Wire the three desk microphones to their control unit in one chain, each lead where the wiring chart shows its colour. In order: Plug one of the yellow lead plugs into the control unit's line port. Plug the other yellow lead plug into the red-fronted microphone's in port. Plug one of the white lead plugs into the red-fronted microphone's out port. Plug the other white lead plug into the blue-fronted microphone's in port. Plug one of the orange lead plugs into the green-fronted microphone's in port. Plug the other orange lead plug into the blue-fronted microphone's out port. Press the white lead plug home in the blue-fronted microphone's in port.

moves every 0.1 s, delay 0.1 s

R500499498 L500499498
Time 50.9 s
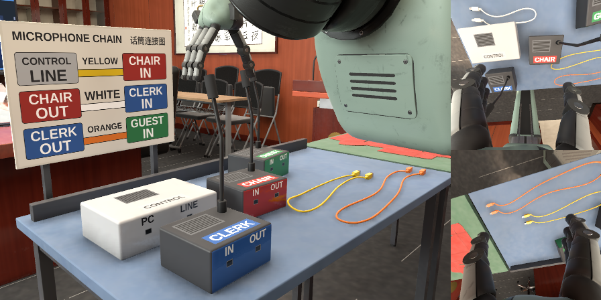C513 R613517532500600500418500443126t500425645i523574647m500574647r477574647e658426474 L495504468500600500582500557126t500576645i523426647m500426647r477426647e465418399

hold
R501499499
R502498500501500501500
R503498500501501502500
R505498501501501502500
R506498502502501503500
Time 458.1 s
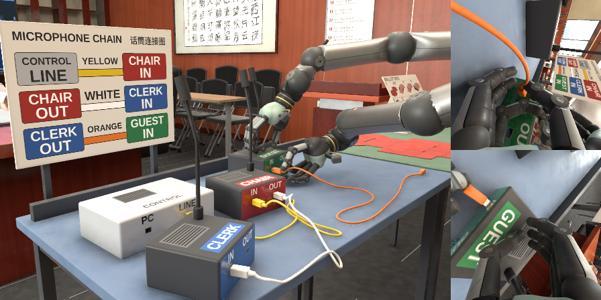C513 R519562546445582483421442480003t500490644i523510647m500510647r477510647e631489573 L540574529416533457471406485008t500504642i523477647m500478649r477519612e608527473

hold
Lm500514496
Lm500515495
hold
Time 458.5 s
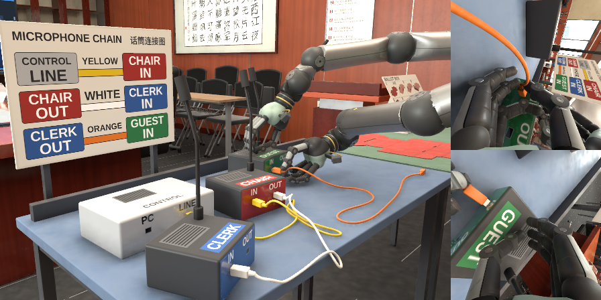C513 R519562546445582483421442480003t500490644i523510647m500510647r477510647e631489573 L540574529416533457471406485003t500504642i523477647m500483648r477519612e608527473

hold
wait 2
L499499500
L499499501
L499499502
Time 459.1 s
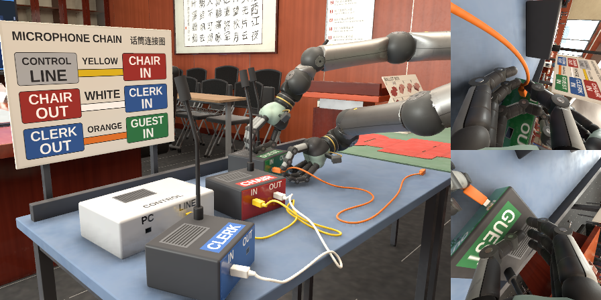C513 R519562546445582483421442480003t500490644i523510647m500510647r477510647e631489573 L540574529416533457471406485003t500505643i523477647m500484648r477519612e608527473

L497500502t500495497
L496500503t500493496
L495500503t500491495
L495500503t500491495
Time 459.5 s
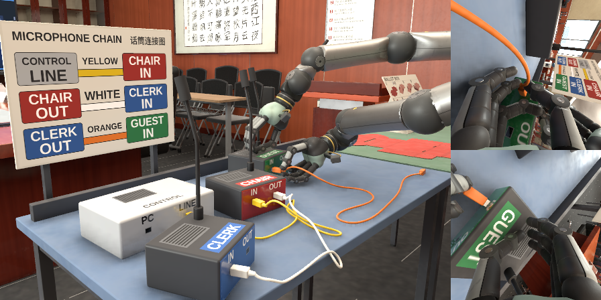C513 R519562546445582484421442480003t500489644i523510647m500510647r477510647e631489573 L539574530416533457471406485002t500504642i523477647m500485648r477519612e609526475

L494500504
L494499505
L494499506
L494499506
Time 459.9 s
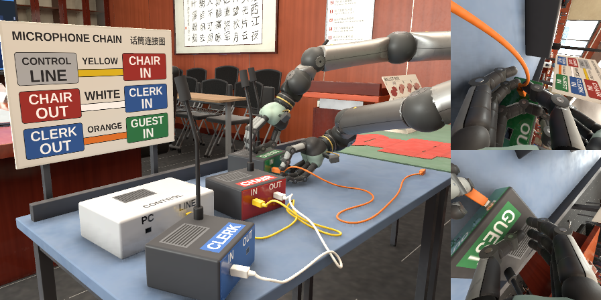C513 R519562546444582484421442480003t500489644i523510647m500510647r477510647e631489573 L538574530416533456471406486001t500502640i523477647m500483648r477519612e609525476

hold
hold
hold
L498500503
L500500502
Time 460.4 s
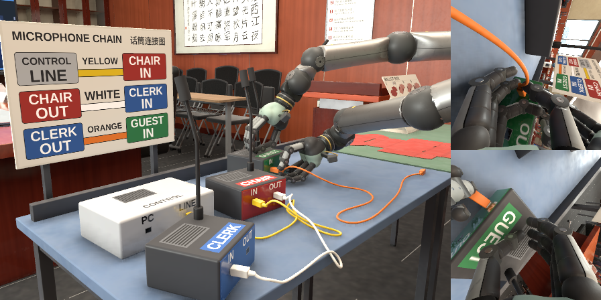C513 R519562546444582484421442480003t500489644i523510647m500510647r477510647e631489573 L537574531416533456470406486001t500502640i523477647m500483648r477519612e609525477

Rt500486505 L502500501
L503500500
L504500500
L504500500t500500501
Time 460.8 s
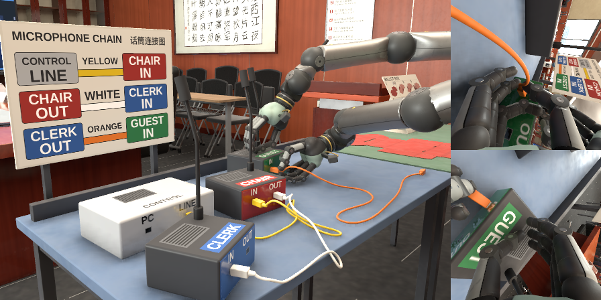C513 R519562546445582483421442480003t500490644i523510647m500510647r477510647e631489573 L538574530416533457471406485001t500502641i523477647m500484648r477519612e609525476

L504499500500500500500t500501501
Lt500500501
Lt500498500
Rt500485505 Lt500497500
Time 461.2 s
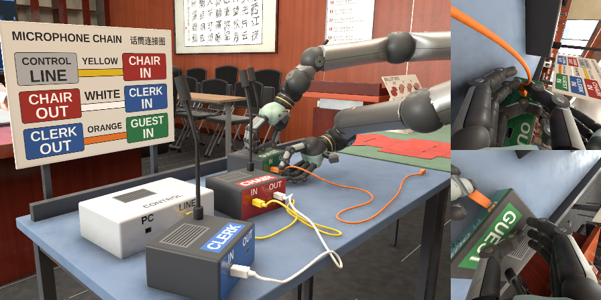C513 R519562546445582483421442480002t500490644i523510647m500510647r477510647e631489573 L538574531416533457471405485002t500505642i523477647m500485648r477519612e609526476

Lt500495499
hold
Lt500503501m500490500
L502500499t500505502m500492499
Lt500506502m500493498
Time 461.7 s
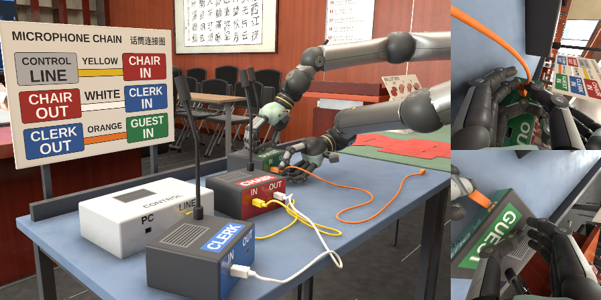C513 R519562546445582483421442480002t500490644i523510647m500510647r477510647e631489573 L539574531416533457471405485006t500505644i523477647m500481648r477519612e609526476

Lt500503501m500489500
Lt500500499m500490500
Lm500493500
hold
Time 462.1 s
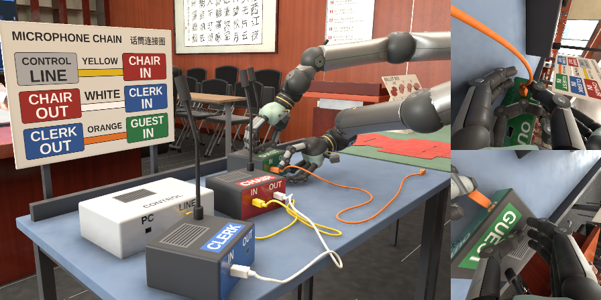C513 R519562546445582483421442480002t500490644i523510647m500510647r477510647e631489573 L539574530416533457471406485021t500509644i523477647m500470648r477519612e609526476

Lt500499500
Lm500499499
hold
Lm500498499
hold
Lm500497500
Lm500497501
Lm500496502
hold
Rt500484506 Lm500497502
Lm500498501
Lm500499500
Lm500501499
R503509498t500485505 L500500500m500501498
R503512498 L500500502m500500498
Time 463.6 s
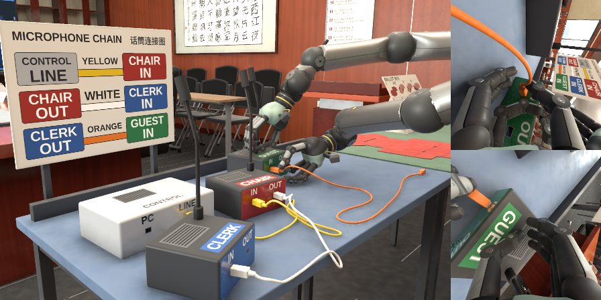C513 R519562546445582483421442480003t500490645i523510647m500510647r477510647e631489573 L539574530416533457471406485022t500508644i523477647m500469648r477519612e609526476

Lm500499498
R502512498t500483505 L500500501m500498498
Lm500498500
Rt500482505 Lm500497502
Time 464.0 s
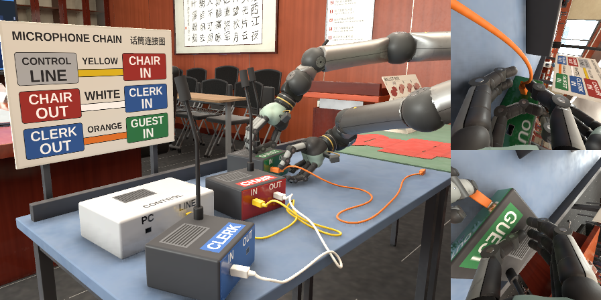C513 R519562546444581483421442480001t500492644i523510647m500510647r477510647e631490573 L539574531416533457471406485020t500508644i523477647m500470645r477519612e609525477

Rt500481505 Lm500499503
Lm500500503
Rt500480506
Rt500480506 Lm500500501
Lm500500499
Rt500479506
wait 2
Rt500479507
Lt500498499m500501499
Lt500495497m500510501
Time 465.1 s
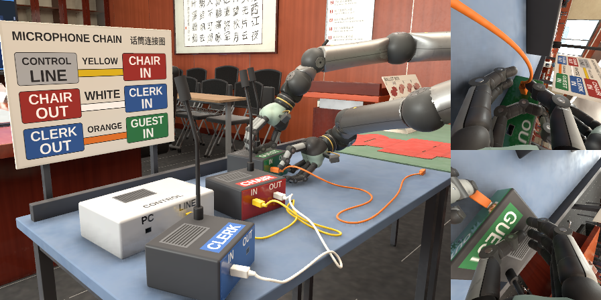C513 R519562546444581483421442480001t500491643i523510647m500510647r477510647e631490573 L539574531416533457471406485021t500508644i523477647m500470647r477519612e609525477

Rt500479507 Lm500509501
Rt500478507 Lt500495498m500509501
Lt500494497m500511499
Lt500492496m500511499
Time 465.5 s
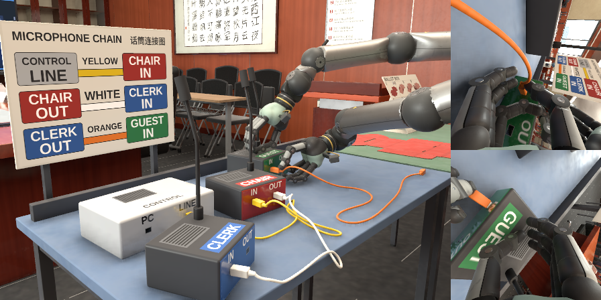C513 R519562546444581483421442480002t500490643i523510647m500510647r477510647e631490573 L539574531416533457471406485008t500505643i523477647m500479648r477519612e609525477

Lt500491495m500508499
Lt500490494m500512497
Lt500490494
Lt500489494
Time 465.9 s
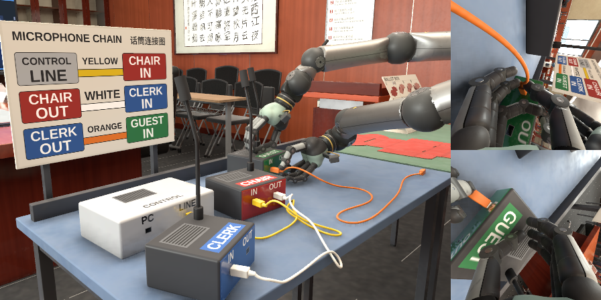C513 R519562546444581484421442480002t500490644i523510647m500510647r477510647e631490573 L539574531416533457471406485003t500504642i523477647m500483648r477519612e609525477

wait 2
L499500499
L498499499
L497499499
L496500499
L496500500
L495500502t500501500
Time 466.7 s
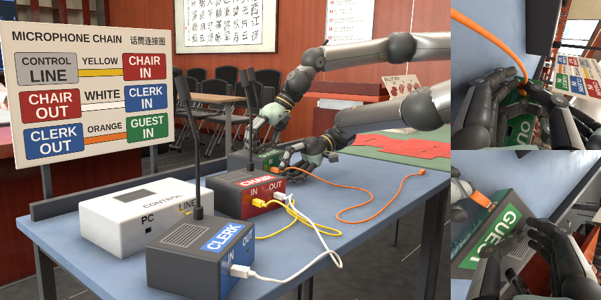C513 R519562546444581484421442480002t500490644i523510647m500510647r477510647e631490573 L538574531416533457471406485002t500502641i523477647m500482649r477519612e609525477

L494500503
L494499504t500503501
L494499504t500502501
L494499504t500501502
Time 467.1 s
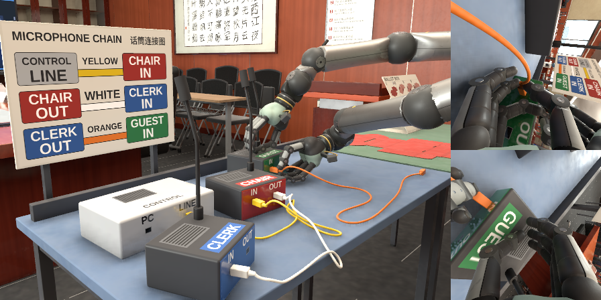C513 R519562546444581484421442480002t500490644i523510647m500510647r477510647e631490573 L537574531416533456471405486003t500504641i523477647m500483649r477519612e610524478

L495499505t500499502
hold
hold
Lt500493496
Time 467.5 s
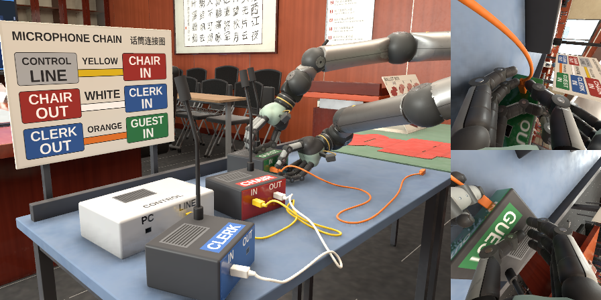C513 R519562546444581484421442480002t500490644i523510647m500510647r477510647e631490573 L536574533416533457470406486008t500507644i523477647m500482649r477519612e611523480

Lt500491494
hold
hold
hold
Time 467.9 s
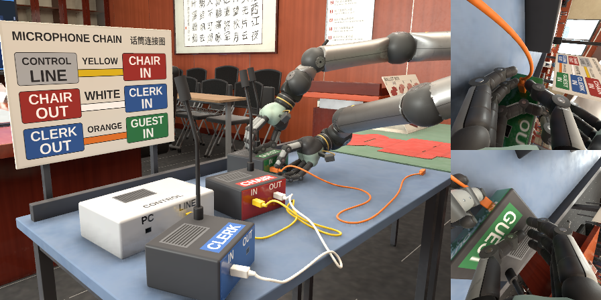C513 R519562546444581484421442480002t500490644i523510647m500510647r477510647e631490573 L536574533416533457471406485007t500507643i523477647m500481649r477519612e611523480

hold
L501500500
L502499499
L502499498
L503499498
L503499497
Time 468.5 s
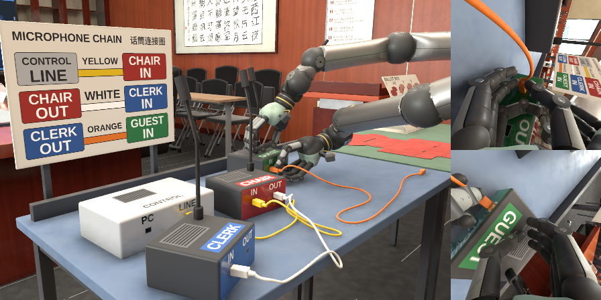C513 R519562546444581483421442480002t500490644i523510647m500510647r477510647e631489573 L536573533416533457471406485007t500506643i523477647m500481649r477519612e610523479

hold
L502500498
hold
hold
Lt500503503m500488501
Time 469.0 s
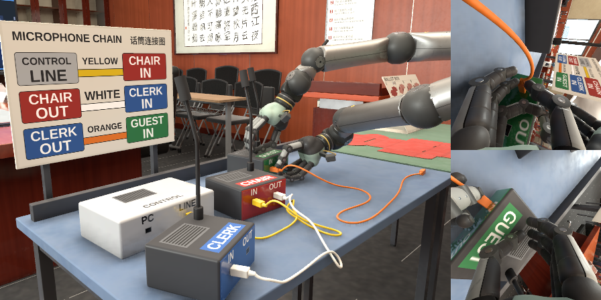C513 R519562546444581483421442480002t500490644i523510647m500510647r477510647e631489573 L537573533416533457471406485007t500506643i523477647m500481649r477519612e610524479

Lt500505504
Lt500506504m500488500
Lt500502502m500489500
Lt500499499m500492498
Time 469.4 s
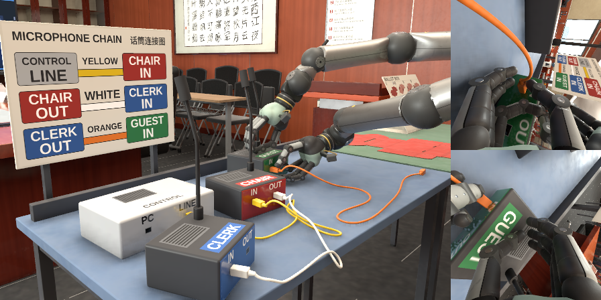C513 R519562546444581484421442480002t500490644i523510647m500510647r477510647e631490573 L537573532416533457471405485022t500510646i523477647m500471650r477519612e610524478

Lt500497498m500494498
Lm500496498
Lm500493497
Rt500479507 Lm500493497
Lm500493497
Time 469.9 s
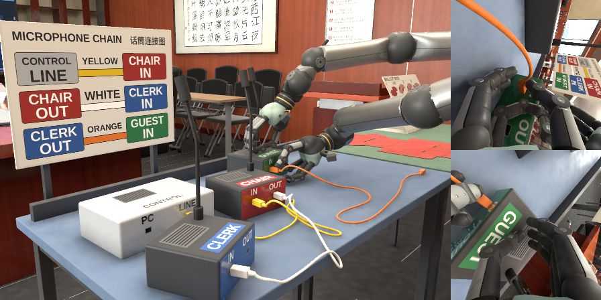C513 R519562546444581484421442480002t500490644i523510647m500510647r477510647e631490573 L537573532416533457471405485025t500508645i523477647m500465647r477519612e610524479

Lm500490499
Rt500479506 Lm500488501
R502510497 L501501500m500490502
R502502497 L506500506m500493502
R502492497 L511497513m500494502
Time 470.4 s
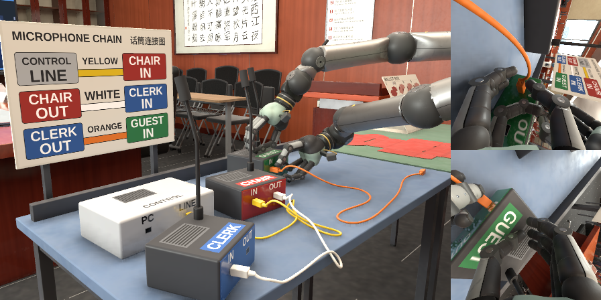C513 R519562546444582484421442480002t500490644i523510647m500510647r477510647e631490573 L537573532416533457471406485028t500508645i523477647m500463646r477519612e610524479

R504478496500499499500 L515487515
R507465496500498500500t500485503 L516475513
R510453492500495501500t500502499 L513463510500501501500m500502500
R514450488500492500500t500513497e506471508 L508459505500502500500m500504499
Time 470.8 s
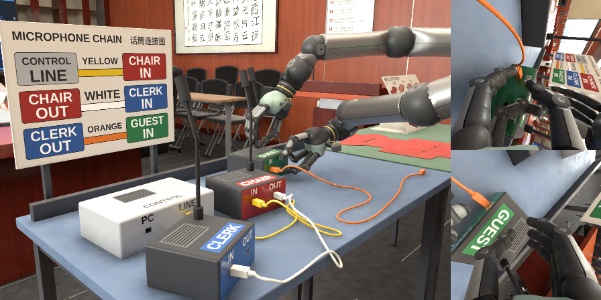C513 R520551545445582482421442478020t500472650i523510647m500510647r477510647e632485575 L543566539416533457470406485033t500508645i523477647m500457648r477519612e611523482

R516449487500490500500t500515496e507471508 L505471503501508498500m500504499
R517451487500489501500t500511497e508473508 L504487503502513496500
R517454486499489501500 L503497503502516496500
R517451486499490500500 L503498504501518496500
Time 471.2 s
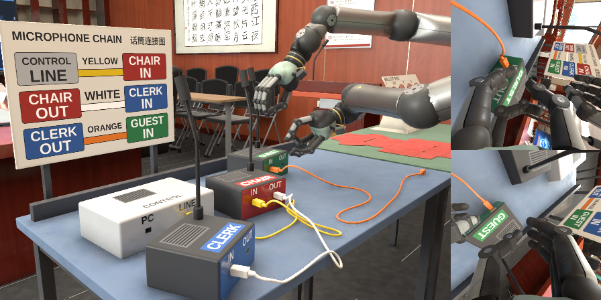C513 R527530539447581474426441467006t500486646i523510647m500510647r477510647e636472580 L545556542412537470465407488029t500508645i523477647m500461647r477519612e607523475

R519451487498494498500t500502499 L504499504501518496500
R523455490496498497500 L504499504502518495500
R525461489494500496500 L504499504502518495500
R525470487492500496500 L503499504502518495500
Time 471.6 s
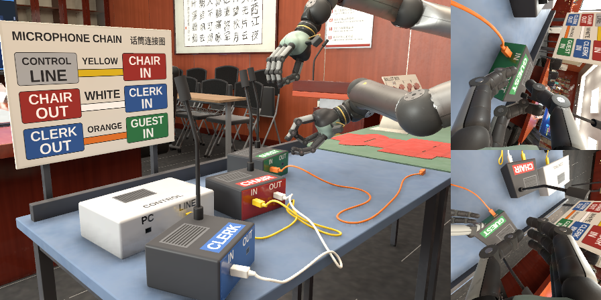C513 R535509534451581467427441464004t500488645i523510647m500510647r477510647e640462583 L546556544410544496456410497029t500508645i523477647m500461647r477519612e601525464

R521479487492498497500 L503500504502518495500
R516488489493496498500 L503500505502518495500e486484473
R509494494 L503499505502518495500
R504498497498499499500 L503499505502518495500
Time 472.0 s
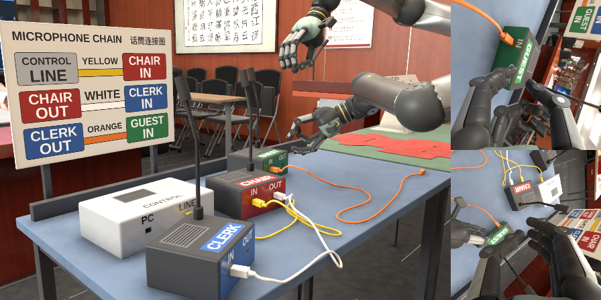C513 R543501529455578457426440468004t500488645i523510647m500510647r477510647e643460587 L547556547416550521451413507029t500508645i523477647m500461647r477519612e595521452

L503498504502518494500
L503498504502518494500
L507499504503518494500
L513499503502517493500
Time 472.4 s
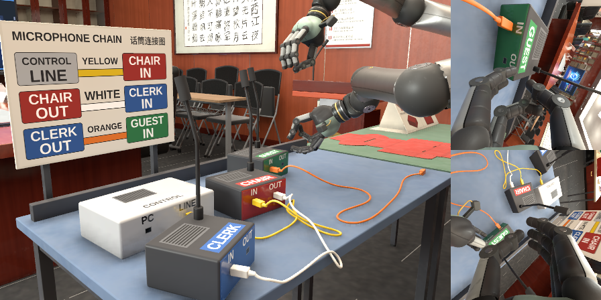C513 R543501529456578456426441469004t500488645i523510647m500510647r477510647e643460588 L549556550429555543447417519029t500508645i523477647m500461647r477519612e590511441

L526497500501514489500
L539495498501511486500
L547494498500510484500
L549493498499509484500
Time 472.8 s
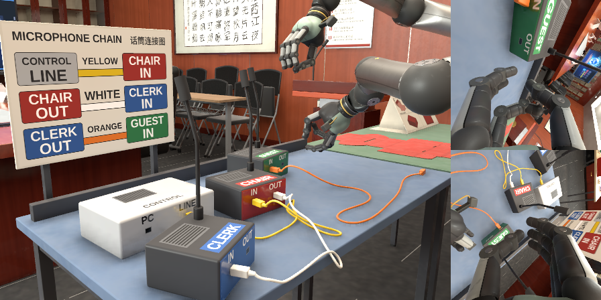C513 R543501529456578456426441469004t500488645i523510647m500510647r477510647e643460588 L562555550449565557438426528029t500508645i523477647m500461647r477519612e589510433

L550493498499508483500e499496503
L551494499499509483500
L552494498499509483500
L551494497499509483500
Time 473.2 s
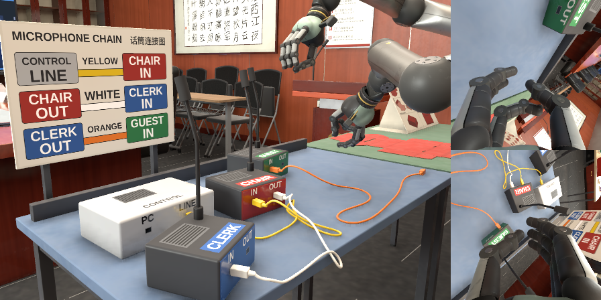C513 R543501529456578456426441469004t500488645i523510647m500510647r477510647e643460588 L584553549474575561427444539029t500508645i523477647m500461647r477519612e588509433

L551494498499509483500
L550496499498508483500
L548500502496508484500e499494513
L546506505493508486500e498487520
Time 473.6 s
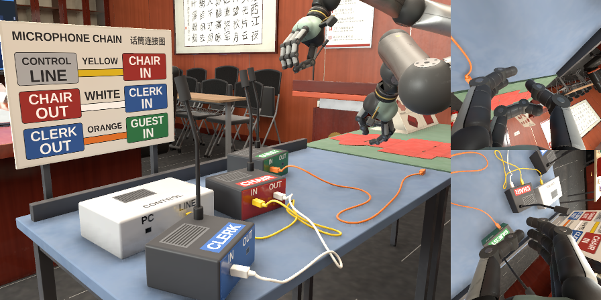C513 R543501529456578456426441469004t500488645i523510647m500510647r477510647e643460588 L607551548501579561421464549029t500508645i523477647m500461647r477519612e589509435

L543512507489507488500e499482531
L541517509486506490500e502480541
L539519509485506491500e504477541
L538520508484506491500e508478544
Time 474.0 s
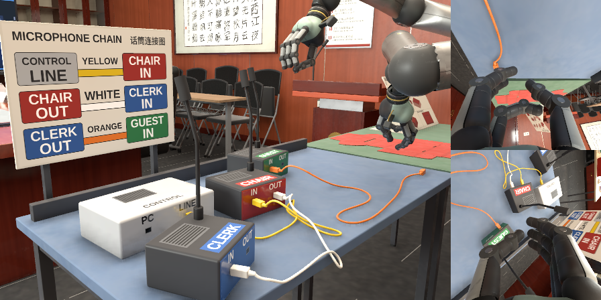C513 R543501529456578456426441469004t500488645i523510647m500510647r477510647e643460588 L625557551521587545422487561029t500508645i523477647m500461647r477519612e588502447

L538520508484506491500e512483544
L538519508485506491500e516488544
R501499499 L533518506487505492500e516490539
Re500498498 L526517504490504494500e514498529
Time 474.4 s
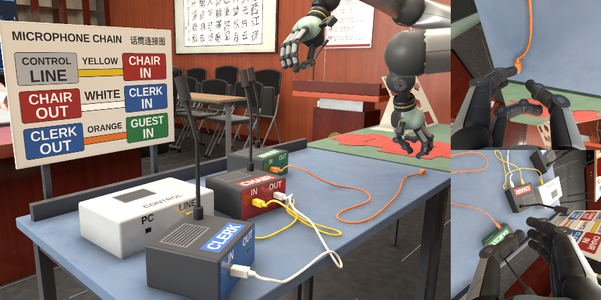C513 R543501529456578456426441469004t500488645i523510647m500510647r477510647e643460588 L642566554536591521428513568029t500508645i523477647m500461647r477519612e594495467

L516519500495502496500e509509517
L505517499
L501511498500500500500
hold
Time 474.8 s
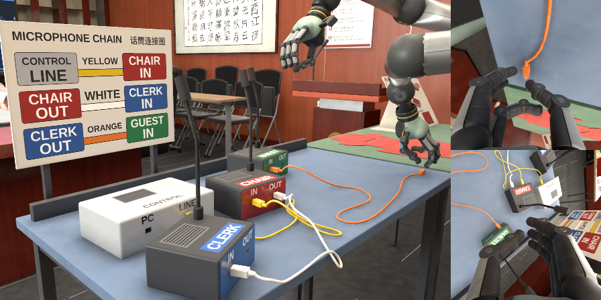C513 R543501529456578456426441469004t500488645i523510647m500510647r477510647e644459588 L647574554541590514430521569029t500508645i523477647m500461647r477519612e598496475

hold
L500499499
hold
hold
hold
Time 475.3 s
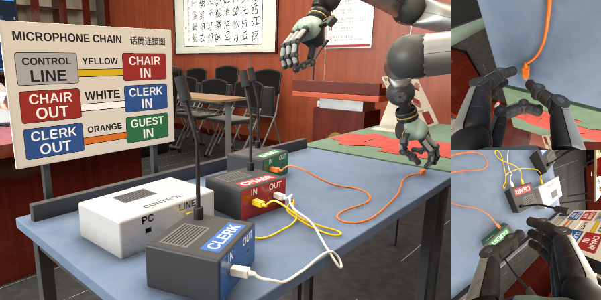C513 R543501529456578456426441469004t500488645i523510647m500510647r477510647e644459588 L647575554541590514430521569029t500508645i523477647m500461647r477519612e598496475

hold
Lt500498499i500487501m500502500
Li500483502
Li500483502
Li500483500
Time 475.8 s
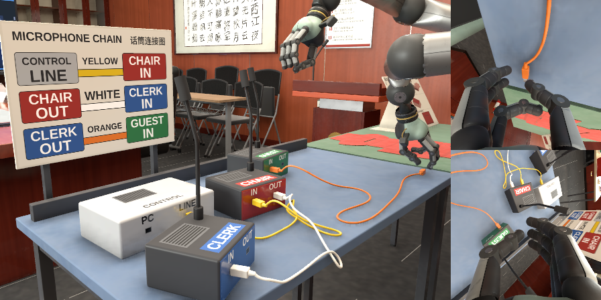C513 R543501529456578456426441469004t500488645i523510647m500510647r477510647e644459588 L647574554540590514430521569026t500507644i523464649m500463647r477519612e598496475

Li500485499
Li500487498
Li500490498
hold
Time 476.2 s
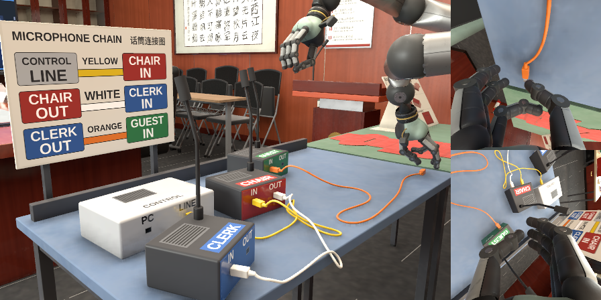C513 R543501529456578456426441469004t500488645i523510647m500510647r477510647e644459588 L647574554540590514430521569026t500507644i523447648m500463647r477519612e598496475

hold
L499508499
L497516499499499501500
L498517498
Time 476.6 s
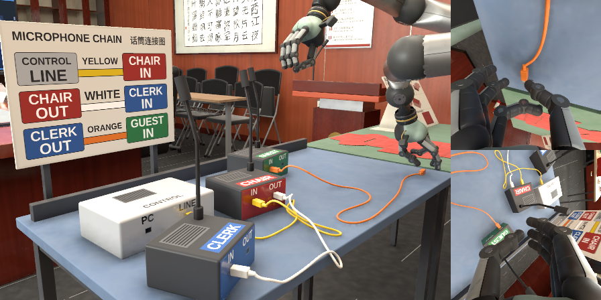C513 R543501529456578456426441469004t500488645i523510647m500510647r477510647e644459588 L647577554540590514430521568026t500507644i523443647m500463647r477519612e598497475

L499513498
L500507498
L501502498
Lt500501500
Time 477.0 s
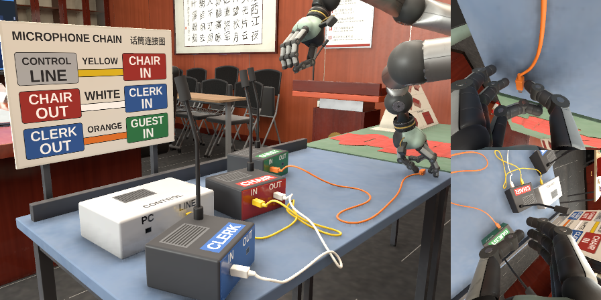C513 R543501529456578456426441469004t500488645i523510647m500510647r477510647e644459588 L646581555540591514430521568025t500505643i523443647m500463647r477519612e599500475

hold
Lt500502501
Lt500503501
Lt500502501m500509500
Lt500499500m500511501
Lt500498500m500511501
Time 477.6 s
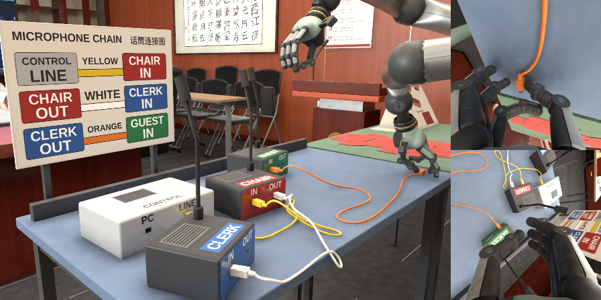C513 R543501529456578456426441469004t500488645i523510647m500510647r477510647e644459588 L646581554540591514430521568021t500506643i523443647m500467647r477519612e599500475

Lt500497499m500511500
Lm500512499
Lt500499500m500513498
Lt500501501m500514497
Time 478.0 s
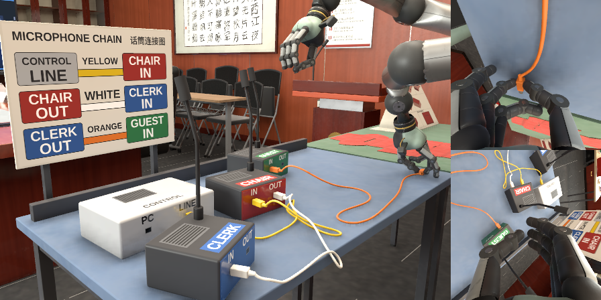C513 R543501529456578456426441469004t500488645i523510647m500510647r477510647e644459588 L646582554540591513430521568008t500504642i523443647m500478648r477519612e599500475

Lt500502502
Lt500503502
hold
Lm500512496
hold
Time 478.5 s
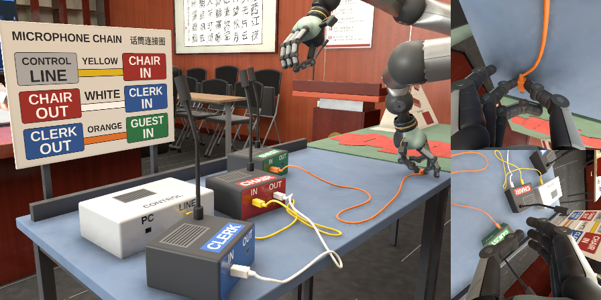C513 R543501529456578456426441469004t500488645i523510647m500510647r477510647e644459588 L646581554540591513430521568008t500505643i523443647m500480648r477519612e599500475

Lt500502501
L500500499
L500495499t500502500
L501488499t500501500
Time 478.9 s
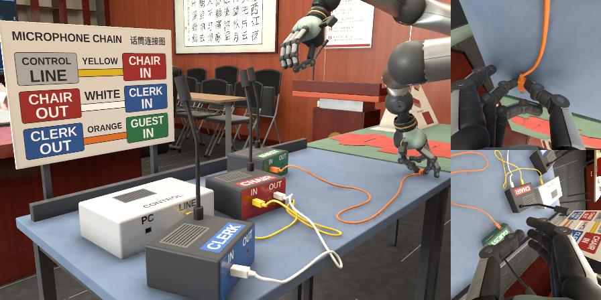C513 R543501529456578456426441469004t500488645i523510647m500510647r477510647e644459588 L646581554540591513430521568008t500506643i523443647m500480648r477519612e599500475

L501482500t500497499
L501479500t500493497
L501479499t500491496
L501484498
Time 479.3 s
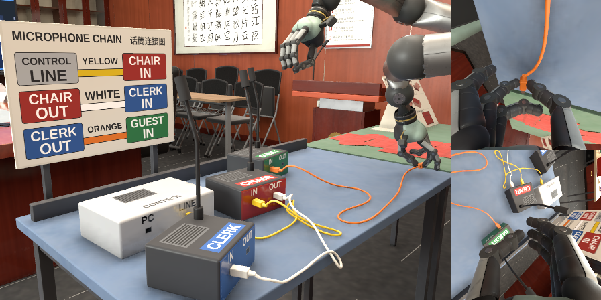C513 R543501529456578456426441469004t500488645i523510647m500510647r477510647e644459588 L646575554540591513430521568009t500509644i523443647m500483647r477519612e598496475

L500490498
hold
hold
hold
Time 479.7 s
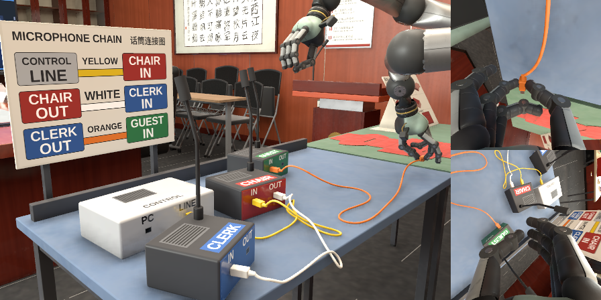C513 R543501529456578456426441469004t500488645i523510647m500510647r477510647e644459588 L646570554540591513430521568008t500507644i523443647m500482648r477519612e598494474

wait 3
L502499499
hold
L501499499
hold
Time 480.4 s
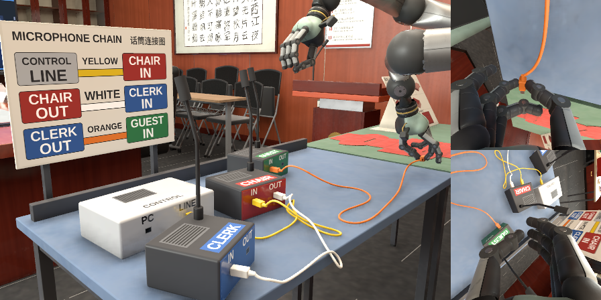C513 R543501529456578456426441469004t500488645i523510647m500510647r477510647e644459588 L647570554540591513430521568008t500507643i523443647m500482648r477519612e598494475

Lt500498500i500509500
Lt500497499i500517501
Lt500496499i500517501
Lt500493498i500516500
Lt500492497i500515499
